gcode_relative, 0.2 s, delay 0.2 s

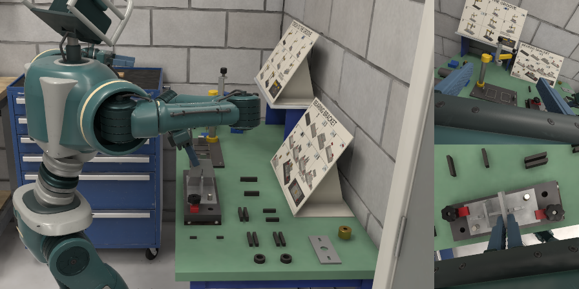R 367 -75 138, 36 -22 -91, -52 -85 0, 5. L 386 400 357, 87 -48 -12, -47 -88 8, 110. Base. Camera -418 -1258 750, 55 75 -36, 82 -58 4

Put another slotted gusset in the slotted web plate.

T1 G91 G1 X-0.2 Y-0.5 Z-4.6 A0.0 B0.0 C0.0 S0.3
